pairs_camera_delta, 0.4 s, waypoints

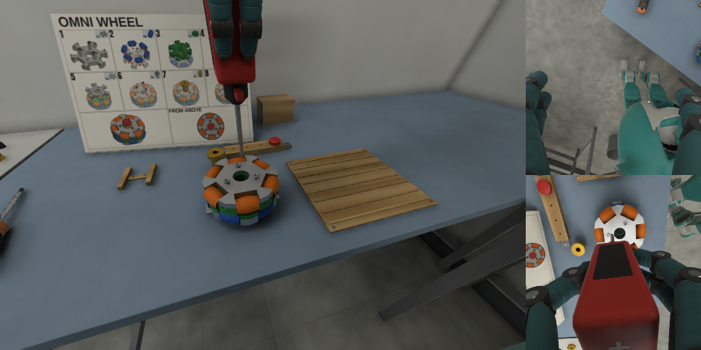R -30 -140 177, -1 75 66, 21 65 -73, 35, tips 0 -26 145, 12 26 146, -12 27 146. L -348 -105 -193, 0 76 65, 70 -47 54, 126, tips 0 75 145, 12 -74 147, -12 -74 147. Base. Head -46 41. Camera 247, 0 -76 -65

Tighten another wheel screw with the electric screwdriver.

R: position x=+24 y=+15 z=-16 rotation rx=-0.1 ry=+0.1 rz=-0.1 grip=-15 thumb thumb_x=+0 thumb_y=+33 thumb_z=-16 index index_x=+0 index_y=-28 index_z=-10 middle middle_x=+0 middle_y=-28 middle_z=-10 | L: position x=+0 y=+1 z=+1 rotation rx=-0.1 ry=+0.1 rz=-0.1 | base forward=+0 left=+0 turn_left=+0.0 | head pan=+0.1 tilt=-0.1
